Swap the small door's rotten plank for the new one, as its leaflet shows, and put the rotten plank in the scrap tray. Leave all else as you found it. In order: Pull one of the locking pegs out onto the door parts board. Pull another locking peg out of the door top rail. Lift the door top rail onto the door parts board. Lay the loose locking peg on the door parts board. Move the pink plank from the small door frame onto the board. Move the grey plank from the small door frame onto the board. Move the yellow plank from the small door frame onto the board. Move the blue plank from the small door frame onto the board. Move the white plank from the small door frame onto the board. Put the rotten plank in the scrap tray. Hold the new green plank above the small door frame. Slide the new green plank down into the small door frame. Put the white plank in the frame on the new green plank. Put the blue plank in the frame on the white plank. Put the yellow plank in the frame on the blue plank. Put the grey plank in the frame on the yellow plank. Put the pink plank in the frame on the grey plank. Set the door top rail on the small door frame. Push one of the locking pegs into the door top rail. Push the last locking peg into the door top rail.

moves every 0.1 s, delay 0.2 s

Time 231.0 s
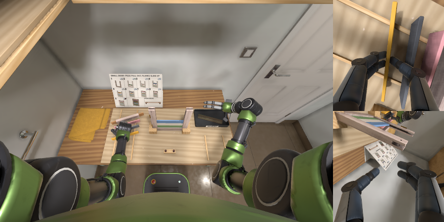C560 R562675360412535531456417466040t500471645i512528646m488527646e564654261 L420747337483597486466507594003t500510644i512490646m488490646e446656249 E500560

L504452498t500490496
L509436500500499500500t500491496i500509497m500508497
L514424502
L517419504500498500500i500508497
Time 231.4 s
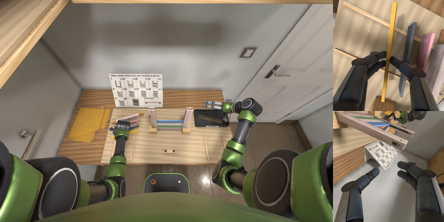C560 R562675360412535531456417466040t500471645i512528646m488527646e565654261 L421735337482598487466507594003t500510644i512490646m488490646e447656245 E500560

L518417505500497500500t500491496m500507497
L518416505t500492496
L518414505499497499500t500492497
L518411505499497499500i500507497
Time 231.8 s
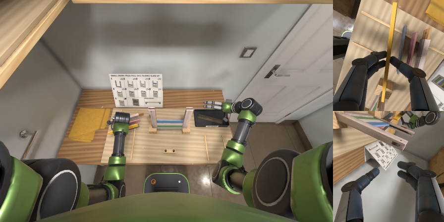C560 R562675361412535531456417466040t500471645i512528646m488527646e564654261 L426710338483598487463506593003t500510644i512490646m488490646e446656243 E500560

L518409505499497499500i500508497
L520409505499497500500
L524411505
L535421508499501500500
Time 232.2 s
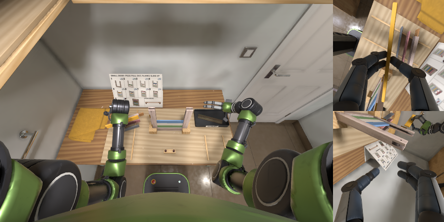C560 R562675361412535531456417466040t500471645i512528646m488527646e565654261 L432683340484598486461506592003t500510645i512490646m488490646e447656250 E500560

L549434511499504500500
L564456512499508500500
L577475512500511500500t500493497i500506497m500506498
L585490511500514500500
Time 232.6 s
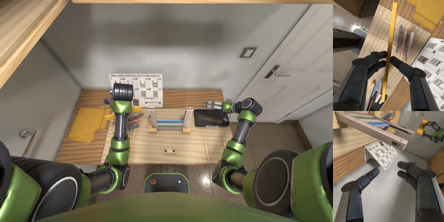C560 R562675360412535531456417466040t500471645i512528646m488527646e565654261 L445662344483598486464507593003t500510645i512490646m488490646e450654263 E500560

L589497511500515499500
L591499510500515499500i500507497
L590499510500515499500
L588499510500515499500t500492496i500508497m500507497
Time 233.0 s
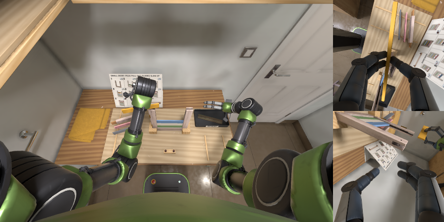C560 R562675360412535531456417466040t500471645i512528646m488527646e564654261 L471660348480597489478507597004t500510645i512490646m488489646e457652270 E500560

L583500511500515499500
L572503509500513499500
L557507506500511499500t500490496i500509496m500508496
L537511503t500489495i500510496m500509496
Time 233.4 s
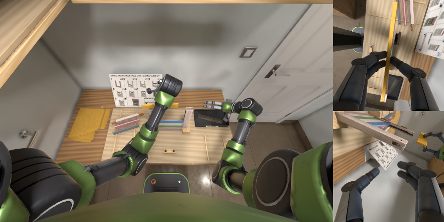C560 R562675360412535531456417466040t500471645i512528646m488527646e564654261 L499660352479597492494507600003t500510644i512490646m488490646e468648277 E500560

L519514501
L507511500t500488495m500510496
hold
hold
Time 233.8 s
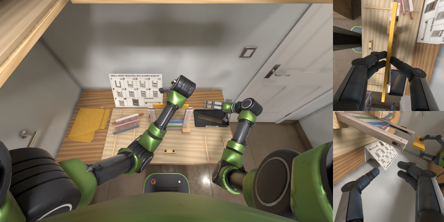C560 R562675360412535531456417466040t500471645i512528646m488527646e564654261 L506664353479597492499507600003t500510644i512490646m488490646e471646277 E500560

hold
hold
L498501500500499500500
L497502501500497500500
L497502502
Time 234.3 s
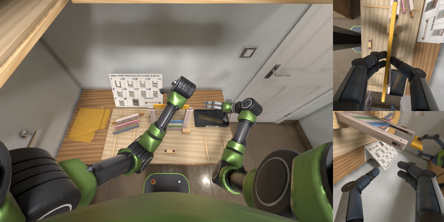C560 R562675360412535531456417466040t500471645i512528646m488527646e564654261 L506664353479598493499507600003t500510644i512490646m488490646e471646277 E500560

hold
hold
L499500499
hold
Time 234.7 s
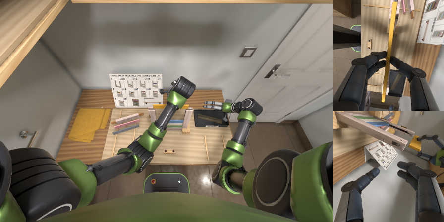C560 R562675360412535531456417466040t500471645i512528646m488527646e564654261 L506665354479597492496507600003t500510644i512490646m488490646e471646278 E500560

hold
hold
hold
L498499498
Lt500489496
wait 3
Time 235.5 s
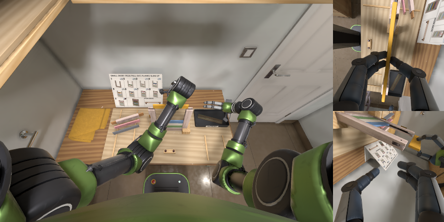C560 R562675360412535531456417466040t500471645i512528646m488527646e564654261 L505665354479597492496507600003t500510645i512490646m488490646e471646278 E500560

L499502499t500491496i500509497m500508497
L499506500t500492497i500508497
L498512500m500507497
L497518500t500493497
L496527500i500507497
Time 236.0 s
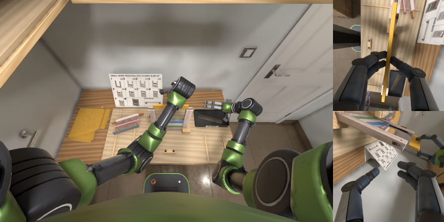C560 R562675360412535531456417466040t500471645i512528646m488527646e564654261 L505667354479597492496507600003t500510645i512490646m488490646e471647277 E500560

L497538499t500494497m500506497
L498549499
L500558499m500506498
L501566498t500491497i500508497m500507498
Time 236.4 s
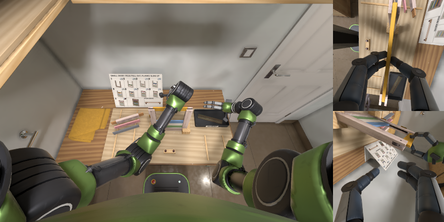C560 R562675360412535531456417466040t500471645i512528646m488527646e564654261 L505677354479597492496508600004t500511645i512490646m488490645e468648275 E500560

L502568498t500489496i500509496m500509497
L502562498m500509496
L501551498500500499500t500490496
L500536499t500492497i500508497m500508497
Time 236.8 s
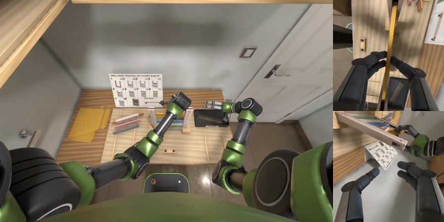C560 R562675360412535531456417466040t500471645i512528646m488527646e564654261 L506697354479597492496508600003t500510645i512490646m488490646e467649272 E500560

L498525499t500494498i500506498m500505498
Lt500498499i500502499m500502499
Lt500501500i500499500m500499500
Lt500502500i500498500m500498500
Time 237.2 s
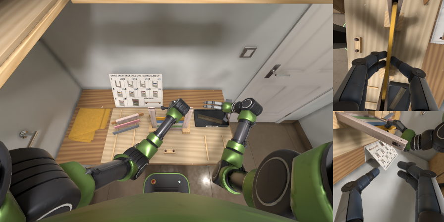C560 R562675360412535531456417466040t500471645i512528646m488527646e564654261 L506707354479597491496508600004t500511645i512490646m488489646e466650272 E500560

Lt500503500i500497500m500497500
Lt500504500i500496500m500496500
Lt500505500i500496500
Li500497500m500497500
Li500498500
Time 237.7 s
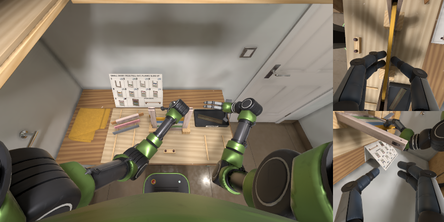C560 R562675360412535531456417466040t500471645i512528646m488527646e564654261 L506707354479597492496508600012t500515645i512486647m488486646e466650272 E500560

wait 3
L499498499
L500493499
L500485499500501500500
L501474497501502500500
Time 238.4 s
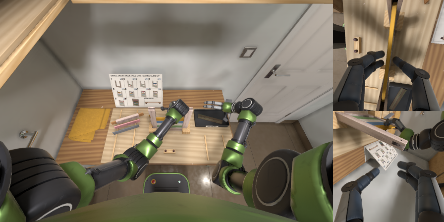C560 R562675360412535531456417466040t500471645i512528646m488527646e564654261 L506707354479597492496508600017t500518645i512483647m488483646e466650271 E500560

L500466494
L499468482501502499500
L497474468
L496483451
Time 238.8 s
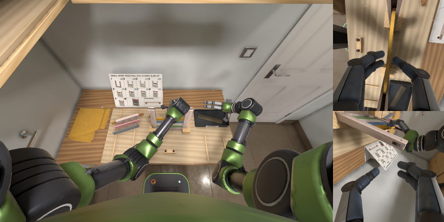C560 R562675360412534531456417466040t500471645i512528646m488527646e564654261 L506698353480598493498507600017t500518645i512483647m488483646e466650270 E500560

L493490441500499500500
L479499444500496500500
L462507455500493500500
L443515471499489500500
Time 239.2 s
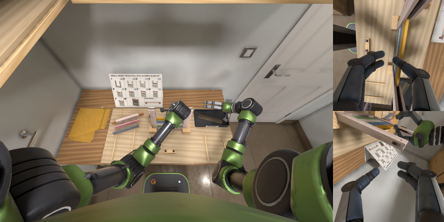C560 R562675360411534531456417466040t500471645i512528646m488527646e564654261 L505694340480598494498506600017t500518645i512483647m488483646e459654260 E500560

L429522484499486500500
L420527493499484500500
L417529498500483501500
L416530501500484501500
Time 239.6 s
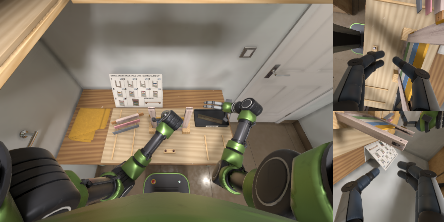C560 R562675361412534531456417466040t500471645i512528646m488527646e564654262 L489699331481598491487507599017t500518645i512483647m488483646e449656249 E500560

L417532503500486501500
L418536510500489501500
L421539518501492501500
L424540527501495501500
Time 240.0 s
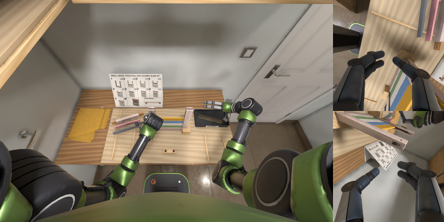C560 R562675361412535531456417466040t500471645i512528646m488527646e564654261 L464709331483598487471508595017t500518645i512483647m488483646e445656241 E500560

L427539534
L428540537
L430541537
L439541532
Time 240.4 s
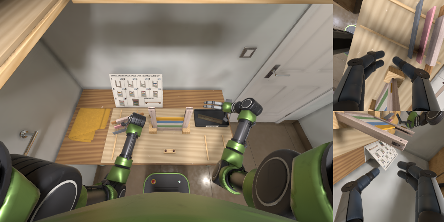C560 R562675361412535531456417466040t500471645i512528646m488527646e564654262 L441721339484598486465508594017t500518645i512483647m488483646e446656246 E500560

L452539525
L469534515
L483527508
L493517503
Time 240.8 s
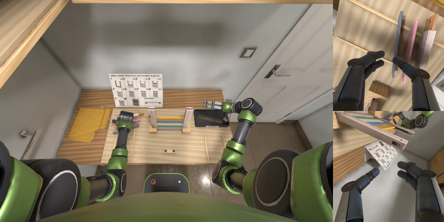C560 R562675360412535531456417466040t500471645i512528646m488527646e565654261 L422735348484598486465508593017t500518645i512483647m488483646e445655256 E500560

hold
hold
hold
hold
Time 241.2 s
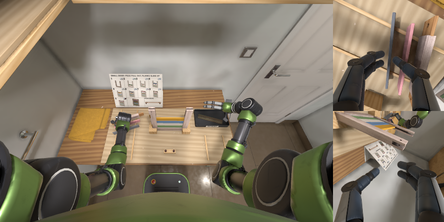C560 R562675360412535531456417466040t500471645i512528646m488527646e564654261 L420739349483598486465507594017t500518645i512483647m488483646e445655258 E500560

hold
hold
hold
L501499500
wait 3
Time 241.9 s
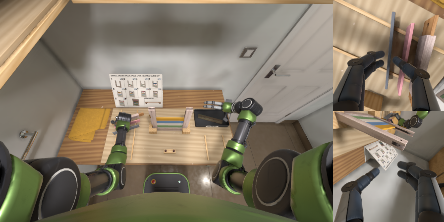C560 R562675360412535531456417466040t500471645i512528646m488527646e564654261 L421739349483598487466507594017t500518645i512483647m488483646e445655259 E500560

hold
L499503499
L499507499
L499515500
L500520500
L500521500
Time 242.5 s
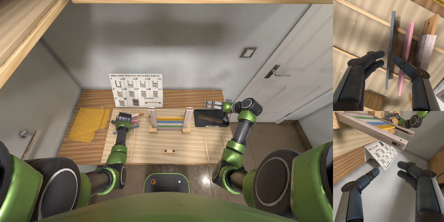C560 R562675360412535531456417466040t500471645i512528646m488527646e564654261 L421740349483598487465507594017t500518645i512483647m488483646e445655260 E500560

L500518500t500497500i500504500m500503500
L499511500t500496500i500505500m500504500
L499506499t500496500i500505500
Lt500496500i500504500m500504500
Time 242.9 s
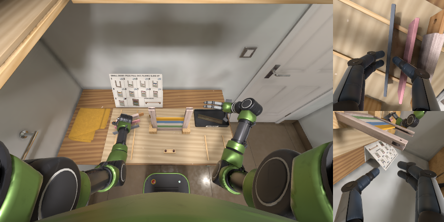C560 R562675360412535531456417466040t500471645i512528646m488527646e564654261 L421747350483598487466507594013t500515645i512486647m488485646e445654263 E500560

Lt500498500m500501500
L500500499t500491497i500507497m500506498
Lt500485492i500513494m500512495
Lt500484492i500514494m500512495
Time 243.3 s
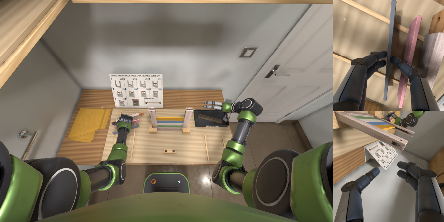C560 R562675360412535531456417466040t500471645i512528646m488527646e564654261 L420747350483598487465507594007t500512645i512489647m488488646e444654263 E500560

Lt500487494i500512495
Li500513495m500512495
L500498499
L500492500
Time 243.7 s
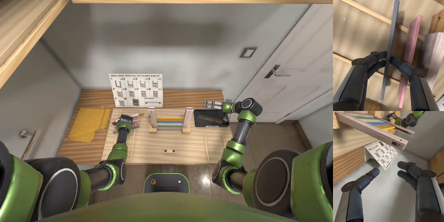C560 R562675360412535531456417466040t500471645i512528646m488527646e564654261 L420748350483598487466507594003t500510644i512490646m488489646e444654263 E500560

L501484500i500512495
L502467500t500488495i500511495m500511496
L504451499499499500500t500489495m500510496
L506435499
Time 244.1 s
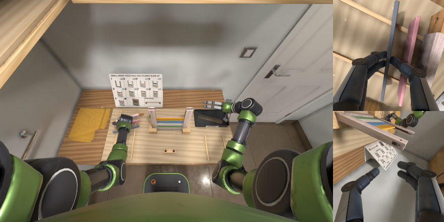C560 R562675360412535531456417466040t500471645i512528646m488527646e565654261 L421744350483598487466507594003t500510644i512491646m488490646e445654261 E500560

L509424498499498500500i500510496
L511418498500497500500t500490495m500509496
L513416497t500490496
L515414498500497500500
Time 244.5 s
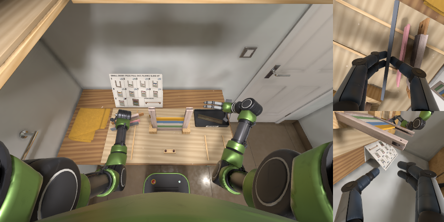C560 R562675360412535531456417466040t500471645i512528646m488527646e565654261 L422726350483598486464507593003t500510644i512491646m488490646e446655255 E500560

L517412498499497499500
L519410500499497499500
L520409502499497500500
L521410503499497500500
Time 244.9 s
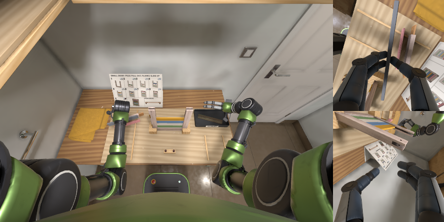C560 R562675360412535531456417466040t500471645i512528646m488527646e564654261 L427700350484598487462506592003t500510644i512491646m488490646e446655256 E500560

L524413502
L534422501499501500500
L547435500499504500500t500490496i500509496
L563455500499508500500
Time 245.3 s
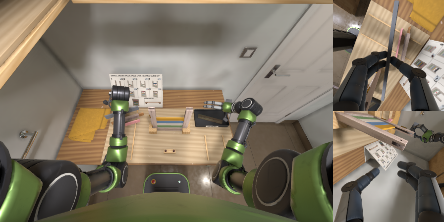C560 R562675360412535531456417466040t500471645i512528646m488527646e564654261 L435670351484598486459507591003t500510644i512491646m488490646e447654265 E500560

L576473500499511500500
L585487500499514499500
L590494500500515499500
L590496501500515499500
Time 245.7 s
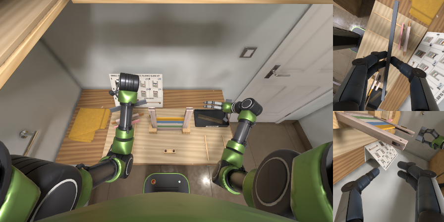C560 R562675360412535531456417466040t500471645i512528646m488527646e564654261 L452659351482598487467507594003t500510644i512491646m488490646e454651272 E500560

L589496502500515499500
L589497502500516499500
L587499502500515499500
L576503501500513499500
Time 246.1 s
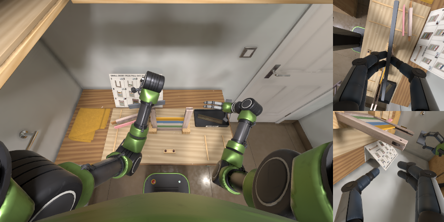C560 R562675360412535531456417466040t500471645i512528646m488527646e564654261 L479658353480597489482507598003t500510644i512491646m488490646e463649277 E500560

L561507500500510499500
L538512500500507499500
L520515499
L506512499
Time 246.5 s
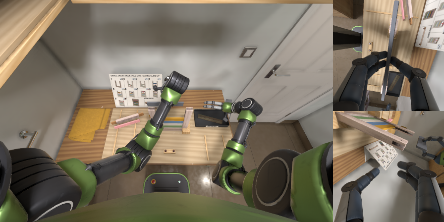C560 R562675360412535531456417466040t500471645i512528646m488527646e564654261 L502659354479597492496508600003t500510644i512491646m488490646e471646279 E500560

L501508499
hold
hold
hold
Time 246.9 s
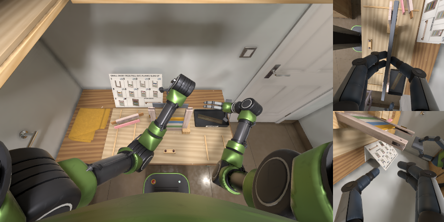C560 R562675360412535531456417466040t500471645i512528646m488527646e564654261 L506663354480598492498508600003t500510644i512491646m488490646e471646278 E500560

hold
hold
hold
L498499499
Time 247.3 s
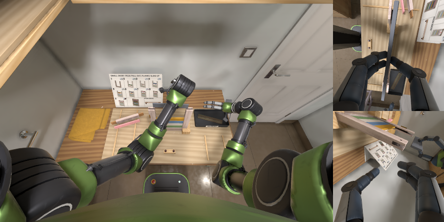C560 R562675360412535531456417466040t500471645i512528646m488527646e564654261 L506663354480598492498508600003t500510644i512491646m488490646e471646278 E500560

L497499499
hold
hold
hold
L500500497501498500500
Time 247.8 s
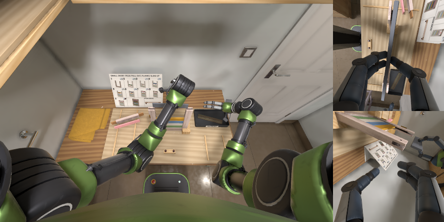C560 R562675360412535531456417466040t500471645i512528646m488527646e564654261 L505663354480598492498508600003t500510644i512491646m488490646e471646278 E500560

L502502496501496500500
hold
hold
hold
hold
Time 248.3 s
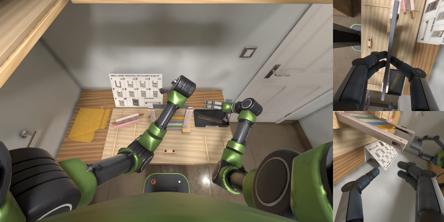C560 R562675360412535531456417466040t500471645i512528646m488527646e564654261 L506664354480598492495507600003t500510644i512491646m488490646e471646278 E500560

L499503499
L498506499500499500500
L498511499
L498514499
L498520499
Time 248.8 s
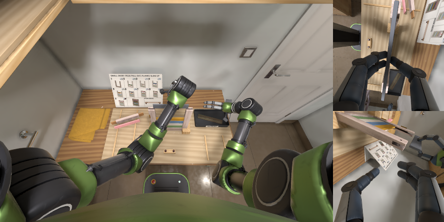C560 R562675360412535531456417466040t500471645i512528646m488527646e564654261 L506665354480598492495507600003t500510644i512491646m488490646e471646278 E500560

L498526499499500500500
L498534499
L499542499
L499551500499500499500
